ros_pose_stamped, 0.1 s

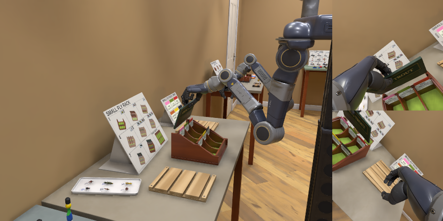R 388 -278 220, 0 0 -100, 96 28 0, 24, tips 15 27 124, 24 66 125, 7 66 125, -10 40 66, -21 39 59. L 520 63 240, 40 -2 -92, -92 -3 -40, 3, tips 14 -37 124, 24 -54 126, 6 -55 125, -10 -42 56, -22 -42 51. Base. Camera 112 1344 576, 37 -89 -26, -93 -38 0
right_pose: {position: {x: 0.3876, y: -0.2776, z: 0.2205}, orientation: {x: -0.601, y: -0.799, z: 0.001, w: 0.000}}
right_gripper: {position: 0.0240}
right_thumb: {thumb_x: 0.0147, thumb_y: 0.0270, thumb_z: 0.1240}
right_index: {index_x: 0.0236, index_y: 0.0662, index_z: 0.1253}
right_middle: {middle_x: 0.0066, middle_y: 0.0659, middle_z: 0.1250}
right_ring: {ring_x: -0.0095, ring_y: 0.0399, ring_z: 0.0659}
right_little: {little_x: -0.0215, little_y: 0.0395, little_z: 0.0590}
left_pose: {position: {x: 0.5203, y: 0.0626, z: 0.2402}, orientation: {x: -0.701, y: 0.684, z: -0.154, w: 0.134}}
left_gripper: {position: 0.0025}
left_thumb: {thumb_x: 0.0145, thumb_y: -0.0367, thumb_z: 0.1242}
left_index: {index_x: 0.0238, index_y: -0.0537, index_z: 0.1256}
left_middle: {middle_x: 0.0061, middle_y: -0.0547, middle_z: 0.1253}
left_ring: {ring_x: -0.0099, ring_y: -0.0422, ring_z: 0.0562}
left_little: {little_x: -0.0219, little_y: -0.0420, little_z: 0.0511}
base: {forward: 0.0000, left: 0.0000, turn_left: 0.000}

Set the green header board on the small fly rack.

right_pose: {position: {x: 0.3875, y: -0.2777, z: 0.2205}, orientation: {x: -0.601, y: -0.799, z: 0.001, w: 0.000}}
right_gripper: {position: 0.0238}
right_thumb: {thumb_x: 0.0148, thumb_y: 0.0268, thumb_z: 0.1240}
right_little: {little_x: -0.0211, little_y: 0.0394, little_z: 0.0586}
left_pose: {position: {x: 0.5183, y: 0.0649, z: 0.2349}, orientation: {x: -0.709, y: 0.670, z: -0.173, w: 0.137}}
left_gripper: {position: 0.0000}
left_thumb: {thumb_x: 0.0185, thumb_y: -0.0576, thumb_z: 0.1163}
left_index: {index_x: 0.0208, index_y: -0.0417, index_z: 0.1207}
left_middle: {middle_x: 0.0055, middle_y: -0.0453, middle_z: 0.1205}
left_ring: {ring_x: -0.0100, ring_y: -0.0423, ring_z: 0.0559}
left_little: {little_x: -0.0213, little_y: -0.0412, little_z: 0.0507}
base: {forward: 0.0001, left: 0.0000, turn_left: 0.000}
